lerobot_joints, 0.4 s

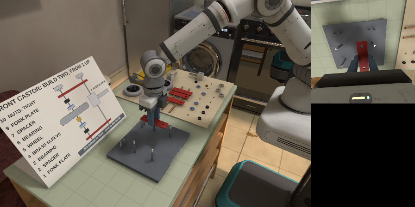R joints -49 43 82 0 56 44, 470 471 917, 0 -1 -100, 10 -100 1, 29. Torso joints 480. Camera 87 975 1453, 48 -65 -59, -81 -59 -1
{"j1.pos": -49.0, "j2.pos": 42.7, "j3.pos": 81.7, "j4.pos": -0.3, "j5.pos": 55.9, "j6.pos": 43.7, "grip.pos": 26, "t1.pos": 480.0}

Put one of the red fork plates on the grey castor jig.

{"j1.pos": -52.0, "j2.pos": 46.1, "j3.pos": 77.0, "j4.pos": -0.1, "j5.pos": 57.1, "j6.pos": 46.5, "grip.pos": 16, "t1.pos": 480.0}
